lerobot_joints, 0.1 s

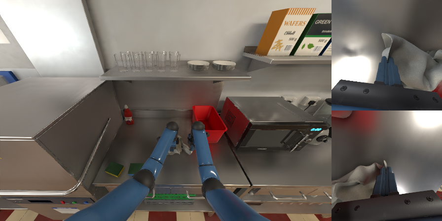R joints -2 33 79 0 -111 -112, 625 -192 75, 3 1 -100, -91 -42 -3, 2. L joints -25 43 62 0 -104 -65, 617 -38 75, 2 -1 -100, 100 0 2, 3. Torso joints 730. Camera 119 1 773, 82 1 -58, 1 -100 0
{"right_j1.pos": -2.4, "right_j2.pos": 33.5, "right_j3.pos": 78.9, "right_j4.pos": 0.3, "right_j5.pos": -110.6, "right_j6.pos": -112.3, "right_grip.pos": 2, "left_j1.pos": -25.2, "left_j2.pos": 42.6, "left_j3.pos": 62.5, "left_j4.pos": 0.2, "left_j5.pos": -103.8, "left_j6.pos": -65.0, "left_grip.pos": 3, "t1.pos": 730.3}

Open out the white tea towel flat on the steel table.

{"right_j1.pos": -2.0, "right_j2.pos": 32.0, "right_j3.pos": 87.3, "right_j4.pos": 0.1, "right_j5.pos": -112.1, "right_j6.pos": -112.3, "right_grip.pos": 3, "left_j1.pos": -23.7, "left_j2.pos": 44.6, "left_j3.pos": 64.6, "left_j4.pos": -0.8, "left_j5.pos": -106.8, "left_j6.pos": -70.8, "left_grip.pos": 5, "t1.pos": 730.4}
